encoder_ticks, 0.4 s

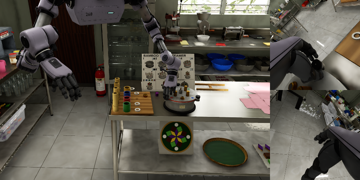R joints 11 30 122 48 -92 -12, 481 -310 413, 0 0 -100, 82 57 0, 96, tips 15 -12 123, 26 105 124, 5 106 125, -16 106 122, -40 102 103. L joints -40 40 106 67 -37 -57, 209 378 116, -2 1 -100, -70 71 2, 40, tips 15 -19 124, 23 -74 125, 5 -74 126, -11 -40 65, -27 -37 59. Torso joints 706. Base. Camera 1321 -464 806, -79 43 -43, 48 88 0
2178,2394,3438,2595,1001,1917,96,15,-12,123,26,105,124,5,106,125,-16,106,122,-40,102,103,1594,2500,3254,2814,1626,1403,40,15,-19,124,23,-74,125,5,-74,126,-11,-40,65,-27,-37,59,706,0,0,2048

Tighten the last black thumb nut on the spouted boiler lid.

2178,2392,3438,2593,1000,1916,96,15,-12,123,26,105,124,5,106,125,-16,106,122,-40,102,103,1542,2312,3256,2187,1772,2153,40,15,-19,124,23,-74,125,5,-74,126,-11,-40,66,-27,-37,59,706,0,0,2048
